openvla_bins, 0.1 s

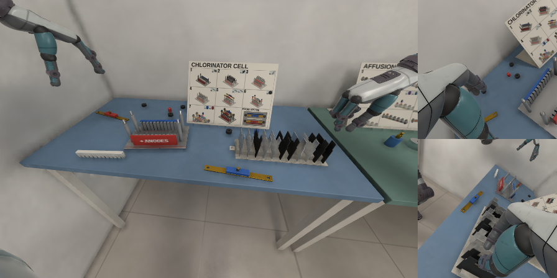R 428 -41 437, 1 76 65, -99 -7 9, 4, tips 21 41 154, 24 75 155, 8 55 93. L -433 -217 464, 0 76 65, -37 60 -71, 119, tips 21 13 152, 30 -130 154, 6 -130 154. Camera 417, 0 -76 -65

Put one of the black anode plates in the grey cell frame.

128 130 129 128 128 128 8 128 128 128 128 128 128 128 128 128 128 128 128 128 128 128 255 128 128 128 128 128 128 128 128 128
